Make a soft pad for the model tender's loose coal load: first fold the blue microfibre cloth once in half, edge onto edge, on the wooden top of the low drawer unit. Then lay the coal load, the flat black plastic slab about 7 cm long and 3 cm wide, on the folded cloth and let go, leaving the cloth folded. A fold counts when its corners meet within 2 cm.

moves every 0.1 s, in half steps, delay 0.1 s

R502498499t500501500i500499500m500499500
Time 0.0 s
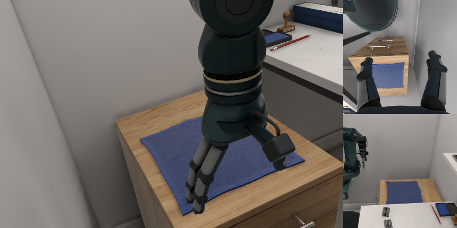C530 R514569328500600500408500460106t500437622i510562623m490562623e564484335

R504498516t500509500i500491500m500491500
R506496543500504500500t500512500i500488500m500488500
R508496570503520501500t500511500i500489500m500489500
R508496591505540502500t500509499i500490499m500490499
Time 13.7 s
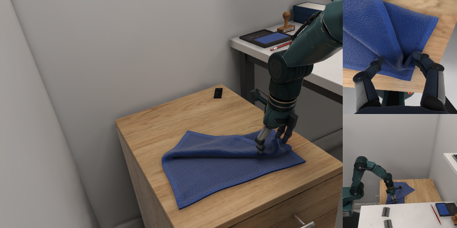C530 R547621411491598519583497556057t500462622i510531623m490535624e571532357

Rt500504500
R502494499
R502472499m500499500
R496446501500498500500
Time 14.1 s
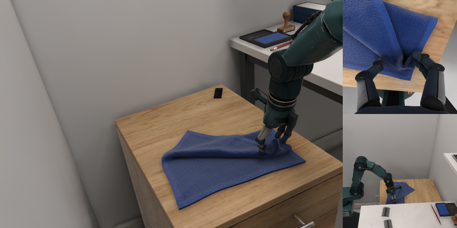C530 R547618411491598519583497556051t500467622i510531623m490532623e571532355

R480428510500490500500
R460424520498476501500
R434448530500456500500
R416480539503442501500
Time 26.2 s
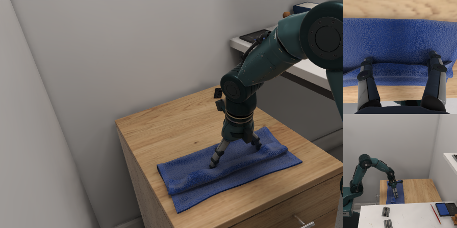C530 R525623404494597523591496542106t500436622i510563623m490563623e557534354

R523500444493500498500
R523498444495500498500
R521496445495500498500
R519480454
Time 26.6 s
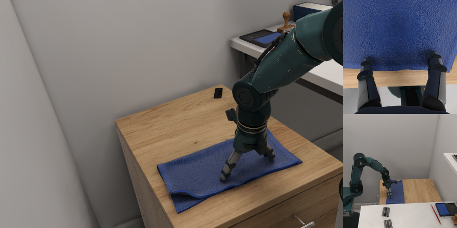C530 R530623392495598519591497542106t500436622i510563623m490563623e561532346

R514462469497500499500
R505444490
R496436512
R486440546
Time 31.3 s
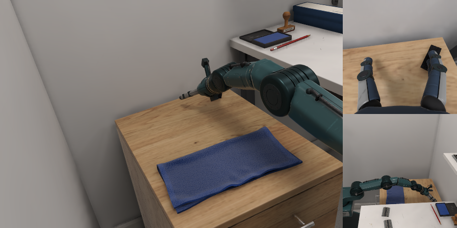C530 R509621491467556576593507536106t500436622i510563623m490563623e552577396

R501506497
R501508497
R502508499
R502508499
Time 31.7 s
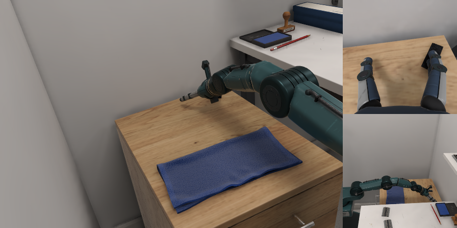C530 R509622491467555577593506536106t500436622i510563623m490563623e552578396

R501512497498500501500
R502498499498500501500
R504498499
Rm500498501
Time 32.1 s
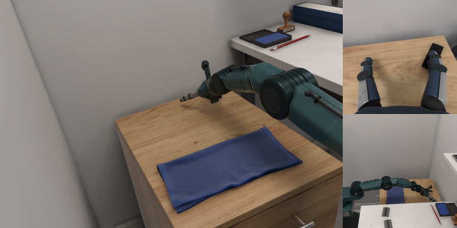C530 R509623491467556576593506536106t500436622i510563623m490564623e552579396

hold
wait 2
R501502497
R501504497
hold
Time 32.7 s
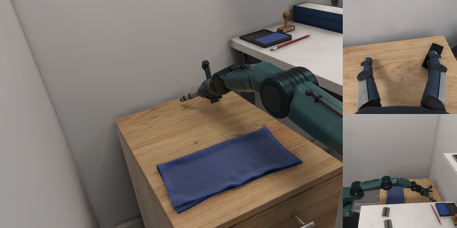C530 R509622491467555577593506536106t500436622i510563623m490563623e552578396

hold
R502504495497500503500
R503506490m500498500
R506506483
R510508475m500496501
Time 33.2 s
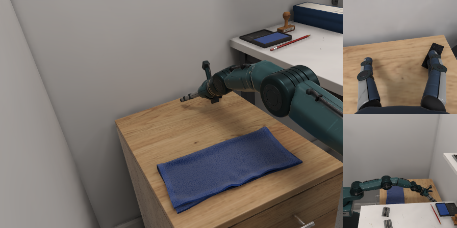C530 R509623490467555576593506536106t500436622i510563623m490564623e552577396

R514508464494502502500
R517508455
R518508452492500501500m500495502
R520506452489500500500
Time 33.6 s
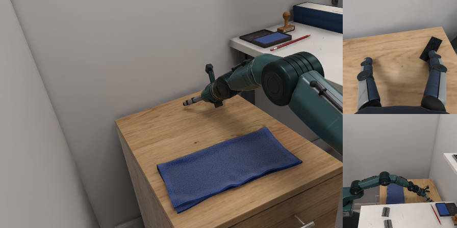C530 R512623482467557575593507536106t500436622i510563623m490563623e552565391

R521508449487500499500
R518508448484500498500
R519508450481500496500
R521508449479500495500
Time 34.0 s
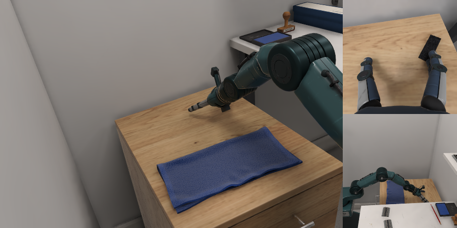C530 R516623471468564570593506536106t500436622i510563623m490562623e554556387

R521506449477500496500m500499502
R518506448477500496500
R518504448480500497500
R519502450480500497500
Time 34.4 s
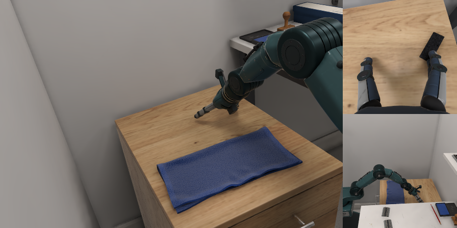C530 R520624461472574561593506536106t500436622i510563623m490565623e558549383

R521502449481500496500m500495501
R519500450484500498500
R518498452487502499500
R517498455489500500500
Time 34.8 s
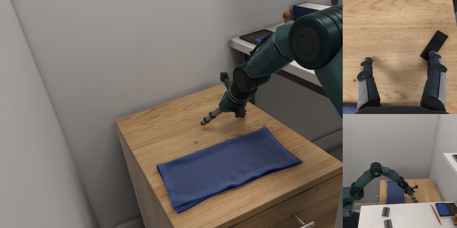C530 R524623450474581552593507536106t500436622i510563623m490562624e561544378

R515498460492500501500
R514496469
R509498479
R505498490
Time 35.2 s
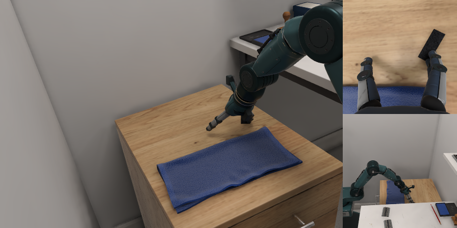C530 R527623443475584549593508535106t500436622i510563623m490561624e563541374

Rm500501500
R502500499
R502500499500500500500
hold
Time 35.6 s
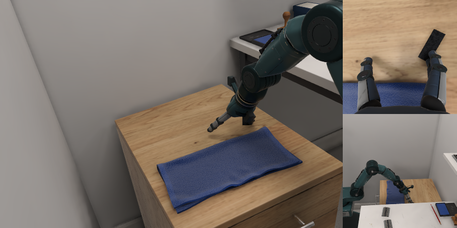C530 R527623442475584548593508535106t500436622i510563623m490562624e563540374

hold
R506474489m500501499
R512452480
R509464486
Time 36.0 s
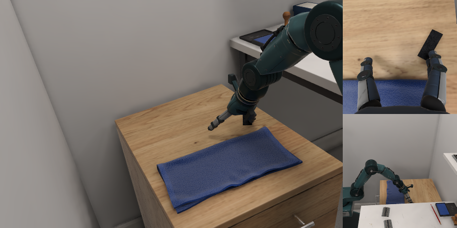C530 R528618440475584548593508535106t500436622i510563623m490562623e565538370

R505488496m500501500
hold
hold
hold
hold
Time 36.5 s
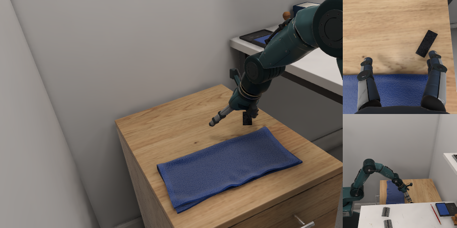C530 R529616439475584548593508535106t500436622i510563623m490563623e566537369

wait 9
R514500508489510500500t500509500i500492500m500491500
R527500515477520500500t500513500i500488500m500488500
R535502519466530500500m500489500
R536504520459538499500t500509499i500490499m500490499
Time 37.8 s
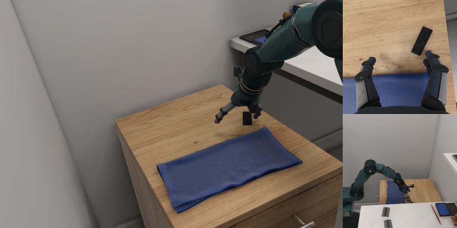C530 R532617441479589540596512524094t500445623i510554624m490553624e566538372

R534506521457542495500t500507499i500490498m500490498
R535510523458542491500t500506500i500489496m500489496
R533514524461536487500t500506499i500488490m500488490
R527516526467530487500t500506496i500487487m500487487
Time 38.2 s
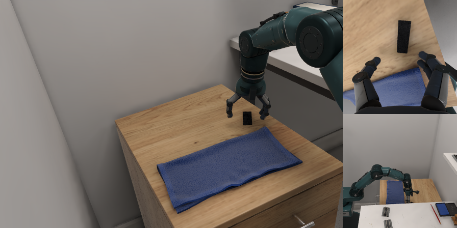C530 R541620447494599511599507487070t500454622i510539620m490539620e564551388

R518520525479518489500t500507494i500489490m500489490
R512522521489506494500t500508491i500496494m500497494
R504512511t500512489i500497498m500497498
R501502504t500510491i500497499m500497499
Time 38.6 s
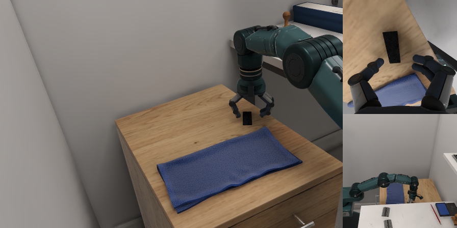C530 R543624451500600500598500478050t500465614i510529610m490529610e563564396

Rt500508495i500499499m500499499
Rt500500504i500496499m500496499
Rt500494504i500499500m500499500
Rt500501499
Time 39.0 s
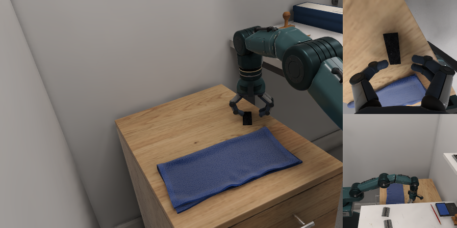C530 R543624451500600500598500478043t500469612i510526609m490526609e563564396

Rt500509494i500502502m500502502
Rt500503496i500500501m500500501
R502500499t500501499m500499500
R497508508503498501500i500499499m500499499
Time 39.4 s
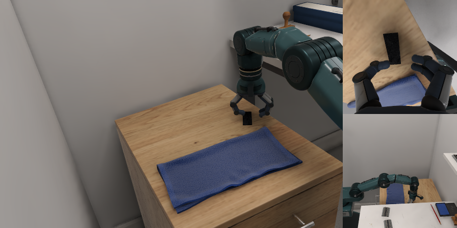C530 R543624451500600500598500478039t500473608i510527610m490527610e563564396

R489516515508496503500
R488516518510494505500
R492512514508496503500
R496506506
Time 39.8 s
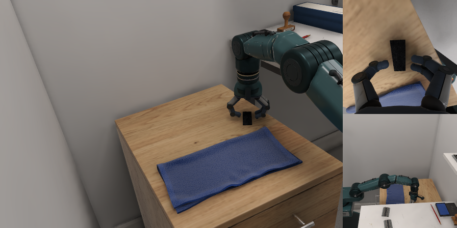C530 R541628455498600506598503481039t500473608i510526609m490526609e562567397

hold
hold
R502498499
hold
hold
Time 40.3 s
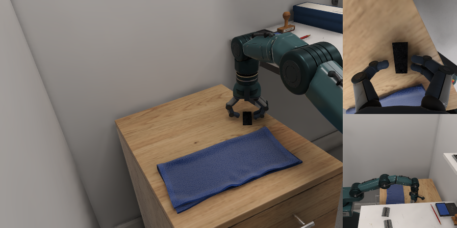C530 R540628455498600506598503482039t500473608i510526609m490526609e562567397

R502500499
R502502499
R504504499503498501500
R503508497
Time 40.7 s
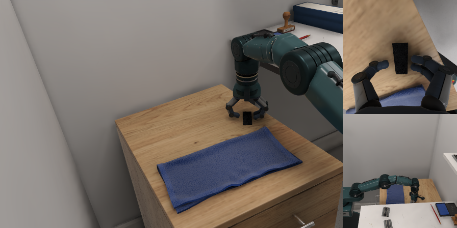C530 R540629455497600507598504482039t500473608i510526609m490526609e562566397

R501508497
R502510499
R500514500
R500498500m500501502
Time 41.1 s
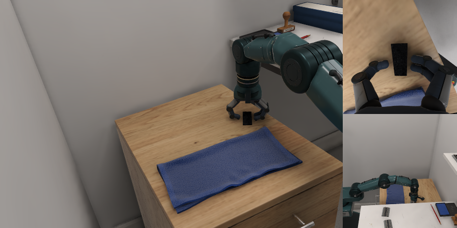C530 R541630455497600507598504482039t500473608i510526608m490525607e562566397

Rm500501503
hold
Rm500501502
Rm500501502
hold
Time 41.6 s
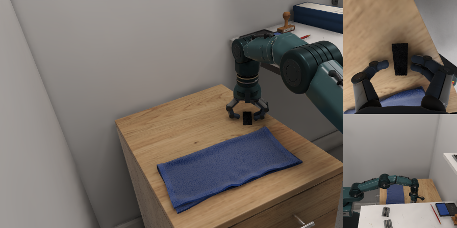C530 R540629455497600507598504483039t500473608i510526609m490526609e562566397

Rm500501502
R502502499
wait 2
Rt500505500i500495500m500495501
Rm500495500
hold
Rt500503500i500495500m500495500
Ri500495501m500495501
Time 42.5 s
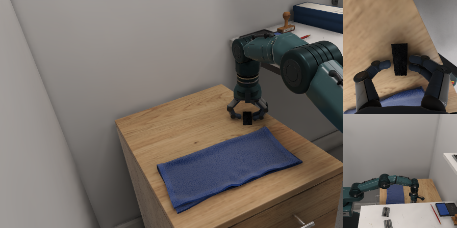C530 R541629455497600507598504482031t500477608i510522609m490522609e562566397

Rt500502500
Rt500503500i500495500m500496501
Rt500504500i500495500m500495501
Ri500494500
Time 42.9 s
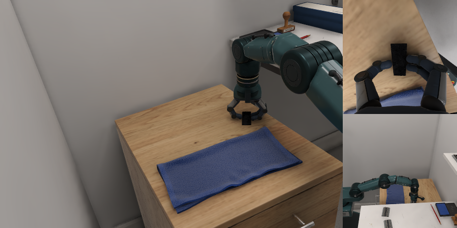C530 R540629455497600507598504482023t500479609i510517610m490517609e562566397

Rt500500499i500499499m500499500
Rt500502498i500498498m500499499
Rt500503498i500498498
R501502497t500504499i500497499m500497499
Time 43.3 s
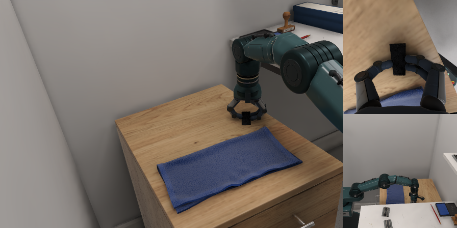C530 R540629455497600507598504482022t500480608i510516609m490516609e562566397

R501502497t500504499
hold
hold
R502502499
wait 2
R502494499
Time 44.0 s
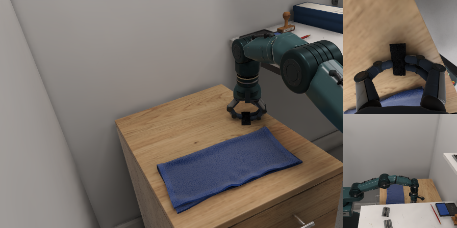C530 R540629455497600507598504482021t500480608i510515609m490516609e562566397

R502488499
R501482497
R500478494t500505498i500495499m500496499
R497474486
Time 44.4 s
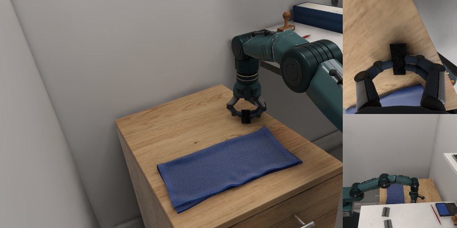C530 R540626455497600507598504482021t500480608i510515610m490516609e562565396

R492472475t500506498i500495498m500495498
R483472457
R475472441
R470476428
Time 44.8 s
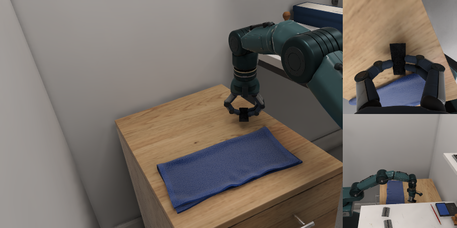C530 R536620446497600507598504482021t500480609i510515610m490515609e560555389

R467482421
R466488417
R465494415
R465502415
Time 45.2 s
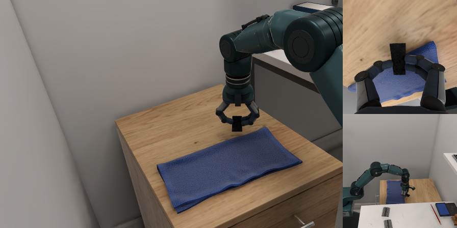C530 R528617428497600508598504482021t500480609i510515610m490515609e557544375

R464508418
R468514422
R470520428
R476524443
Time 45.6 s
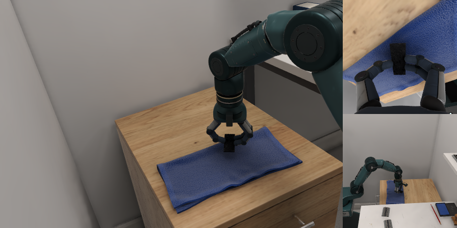C530 R521621411497600508598504482021t500480609i510515610m490515609e553539365

R484526459
R491522476
R497516486
R500508494
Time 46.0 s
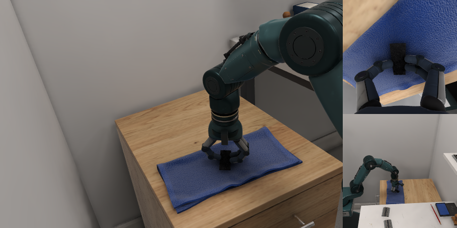C530 R518626405497600507598504482021t500480609i510515610m490515609e551539363

hold
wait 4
R501500502
hold
hold
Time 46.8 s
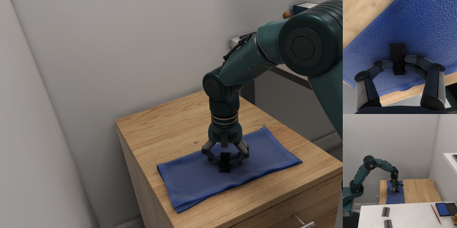C530 R518626405497600507598504482021t500480609i510515610m490515609e551539363

hold
Rt500503498i500498499m500498499
Rt500501500i500499500m500499500
Rt500498500i500502500m500502500
Rt500497500i500503500m500503500
Rt500495500i500505500m500505500
Rt500492500i500510500m500509500
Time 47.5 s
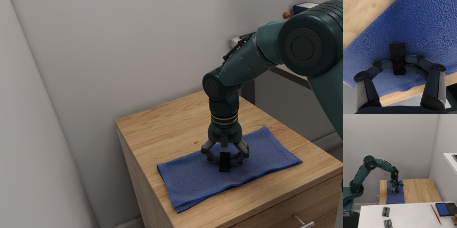C530 R518626405497600507598504482026t500478609i510517610m490518609e551539363

Rt500492499i500512499m500511500
Ri500509499
hold
Rt500499500
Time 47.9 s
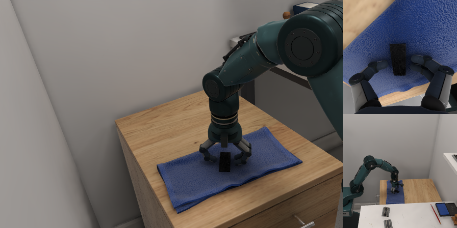C530 R518626405497600507598504482044t500470608i510528609m490528609e551539363

hold
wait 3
R502490499
R503478497
R503462497
